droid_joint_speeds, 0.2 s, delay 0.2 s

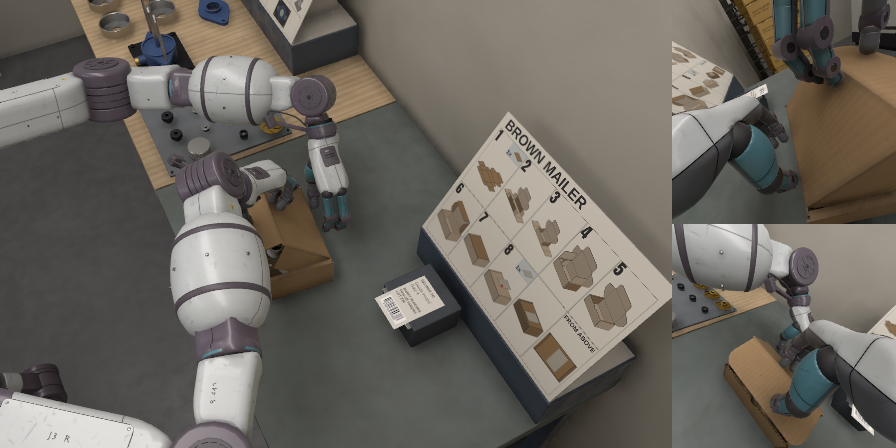R joints 112 43 -81 118 59 -72 60, 698 -23 180, -2 8 -100, 95 32 1, 51, tips 21 22 153, 30 94 155, 6 95 155. L joints 100 22 -68 63 106 -75 -53, 834 -9 72, -15 -8 -99, -3 100 -8, 52, tips 21 -22 153, 30 -94 154, 6 -94 155. Torso joints 426. Base. Camera 487 -785 1201, 26 53 -81, 90 -44 0

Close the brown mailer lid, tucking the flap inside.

[-0.30, 0.17, 0.00, 0.27, -0.94, 0.33, 0.38, 0.56, 0.000, -0.005, 0.002, 0.000, 0.000, 0.000, 0.000, 0.000, 0.000, -0.01, 0.01, 0.00, 0.01, 0.00, 0.00, 0.00, 0.57, 0.000, 0.000, 0.000, 0.000, 0.000, 0.000, 0.000, 0.000, 0.000, 0.000, 0.000, 0.000, 0.00]
